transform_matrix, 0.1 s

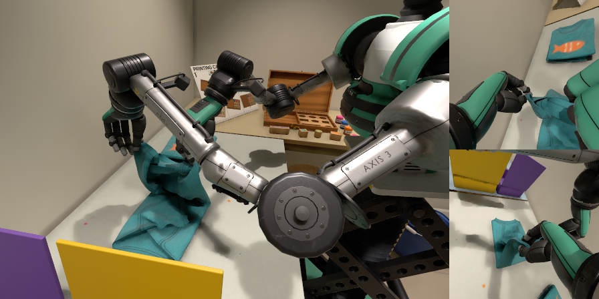R 457 150 169, 0 0 -100, 68 73 0, 0, tips 19 47 122, 20 60 126, 5 54 124, -13 50 122, -28 52 109. L 606 159 171, 0 0 -100, -73 68 0, 0, tips 15 -52 119, 28 -53 125, 4 -51 123, -12 -49 122, -27 -51 109. Base. Camera 307 592 438, 17 -87 -47, -98 -22 5
right matrix: -0.731 0.683 -0.005 0.457 0.683 0.731 -0.002 0.150 0.002 -0.005 -1.000 0.169; gripper: 0.000; thumb: 0.019 0.047 0.122; index: 0.020 0.060 0.126; middle: 0.005 0.054 0.124; ring: -0.013 0.050 0.122; little: -0.028 0.052 0.109
left matrix: -0.679 -0.734 -0.001 0.606 -0.734 0.679 0.000 0.159 0.001 0.001 -1.000 0.171; gripper: 0.000; thumb: 0.015 -0.052 0.119; index: 0.028 -0.053 0.125; middle: 0.004 -0.051 0.123; ring: -0.012 -0.049 0.122; little: -0.027 -0.051 0.109
base: 0.000 0.000 0.000

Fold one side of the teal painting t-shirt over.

right matrix: -0.748 0.663 -0.005 0.454 0.663 0.748 -0.003 0.177 0.002 -0.006 -1.000 0.153; thumb: 0.020 0.073 0.107; index: 0.020 0.036 0.116; middle: 0.005 0.047 0.121
left matrix: -0.686 -0.728 -0.004 0.606 -0.728 0.686 0.001 0.184 0.002 0.003 -1.000 0.155; thumb: 0.020 -0.073 0.107; index: 0.020 -0.038 0.117; middle: 0.004 -0.046 0.120; ring: -0.012 -0.050 0.122; little: -0.028 -0.051 0.109
